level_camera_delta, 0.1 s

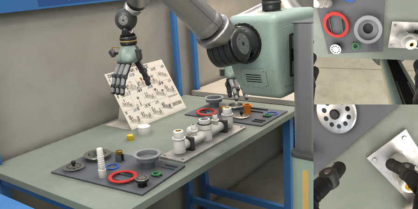R 307 506 1988, 0 100 -1, 23 -1 -97, 53, tips 0 -36 145, 23 101 131, 0 35 147, -23 102 129. L -113 325 1546, 0 100 0, 68 0 73, 126, tips 0 76 145, 23 -74 147, 0 -74 147, -23 -74 147. Base. Camera 641, -2 25 97, 100 9 0

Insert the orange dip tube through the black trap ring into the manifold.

R528509543501499500501t500500500i500502498m500500500r500501500 L500500500500500500500
